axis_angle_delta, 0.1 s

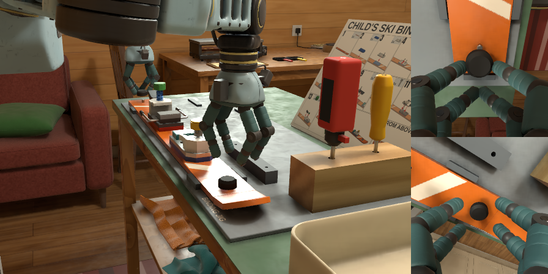R 371 -319 897, -2 -1 -100, 50 -86 0, 36, tips 19 -26 131, 19 26 131, -19 25 131, -19 -25 131. L 354 357 873, -1 -1 -100, -100 0 1, 27, tips 18 21 131, 19 -21 131, -19 -7 130, -19 6 131. Base. Camera 89 -955 1140, 32 90 -30, 94 -34 0

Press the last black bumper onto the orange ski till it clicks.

right position: 0.0 0.0 0.0; gripper: 3.6; thumb: 0.0 0.0 0.0; index: 0.0 0.0 0.0; middle: 0.0 0.1 0.0; ring: 0.0 -0.1 0.0
left position: -0.1 -1.3 -0.6; rotation: -0.72 0.70 0.01 3.7; gripper: 1.1; thumb: 0.0 -0.4 -0.1; index: 0.0 0.7 -0.2; middle: 0.0 0.7 -0.3; ring: 0.0 -0.6 -0.3
base: 0.0 0.0 0.0
